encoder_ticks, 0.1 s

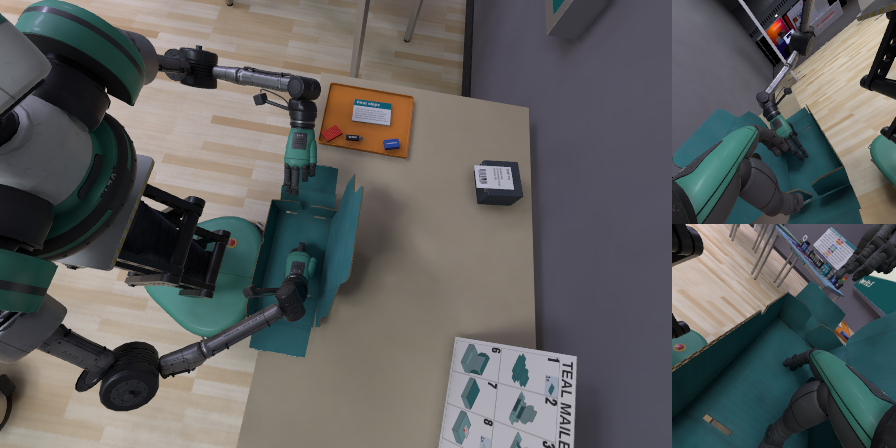R joints 39 26 -54 79 79 -64 -66, 446 -27 794, 2 5 -100, -8 100 5, 96, tips 14 -17 120, 24 104 125, 6 106 125, -10 40 66, -21 39 60. L joints 17 41 -9 108 90 -85 -59, 408 174 960, 2 -24 -97, -9 97 -25, 63, tips 15 -8 125, 23 -86 125, 6 -86 125, -10 -40 66, -21 -39 60. Torso joints 318. Base. Camera 538 -208 1756, -1 33 -94, 98 17 5
2495,2346,1436,2945,2945,1319,1302,96,14,-17,120,24,104,125,6,106,125,-10,40,66,-21,39,60,2236,2509,1947,3272,3075,1078,1376,63,15,-8,125,23,-86,125,6,-86,125,-10,-40,66,-21,-39,60,318,0,0,2048

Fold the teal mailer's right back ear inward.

2500,2337,1419,2927,2925,1312,1311,92,15,-16,121,24,106,124,7,100,128,-10,40,67,-21,39,60,2409,2466,1791,3195,2968,1023,1416,62,15,-8,125,23,-85,125,6,-86,125,-10,-40,66,-21,-39,60,318,0,0,2048
